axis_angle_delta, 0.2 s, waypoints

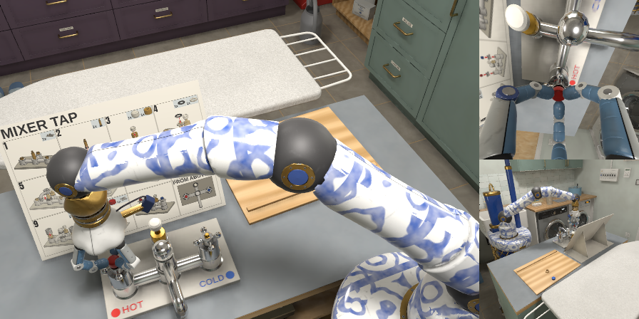R 367 519 121, 0 0 -100, -94 34 0, 16, tips 0 -17 132, 13 7 132, -14 8 132. Base. Camera -121 432 853, 64 -22 -73, -35 -94 -3

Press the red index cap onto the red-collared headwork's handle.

position: 0.0 0.1 -0.1; rotation: 0.00 0.00 -1.00 4.1; gripper: 0.2; thumb: 0.0 1.2 -0.9; index: -1.6 -0.9 -1.2; middle: 1.5 -1.0 -1.2
base: 0.0 0.0 0.0
